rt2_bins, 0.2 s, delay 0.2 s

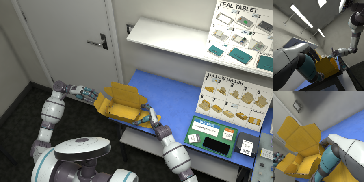R 705 -41 843, 1 94 -34, 100 -1 0, 119, tips 21 -21 148, 29 133 152, 6 130 155. L 699 282 888, 5 -83 -55, -3 55 -83, 52, tips 21 -22 154, 30 -94 154, 6 -94 154. Base. Camera -277 -493 2487, 56 25 -79, 34 -94 -6

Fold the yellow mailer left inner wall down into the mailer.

0 128 128 128 128 128 128 0 128 128 128 128 128 128 128 128 128 129 138 129 128 128 128 143 128 128 128 128 128 128 128 128 128 128 128 128
